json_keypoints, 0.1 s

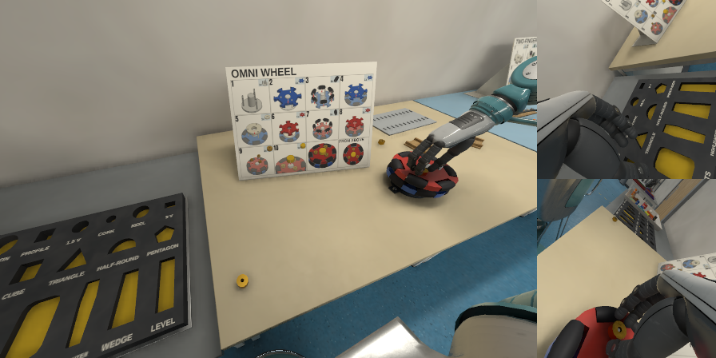R 366 -522 90, 1 4 -100, 29 96 4, 26, tips 14 27 124, 24 68 126, 6 68 126. L 363 361 173, 0 0 -100, -82 58 0, 31, tips 15 -24 125, 24 -70 126, 6 -70 125. Base. Head -23 44. Camera 204 -31 381, 66 -27 -70, -38 -92 0
{"right": {"points": [364.5, -526.0, 209.7, 359.5, -543.6, 88.9, 372.6, -499.6, 90.6], "thumb": [14.4, 26.7, 124.2], "index": [24.4, 67.7, 125.7], "middle": [6.3, 67.6, 125.7]}, "left": {"points": [362.9, 360.6, 292.7, 342.0, 375.5, 172.7, 383.8, 345.9, 172.7], "thumb": [15.0, -23.7, 124.8], "index": [24.3, -69.9, 125.8], "middle": [6.3, -70.1, 125.0]}, "base": [0.0, 0.0, 0.000], "head": [-0.394, 0.773]}

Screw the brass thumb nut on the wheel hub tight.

{"right": {"points": [365.5, -525.5, 205.7, 360.4, -544.3, 85.0, 371.4, -499.0, 86.5], "thumb": [14.6, 26.4, 124.2], "index": [24.2, 68.2, 125.7], "middle": [6.4, 67.9, 125.7]}, "left": {"points": [362.8, 360.6, 292.6, 341.8, 375.5, 172.7, 383.7, 345.9, 172.6], "thumb": [14.9, -23.8, 124.8], "middle": [6.2, -69.2, 124.9]}, "base": [0.0, 0.1, 0.000], "head": [-0.391, 0.773]}
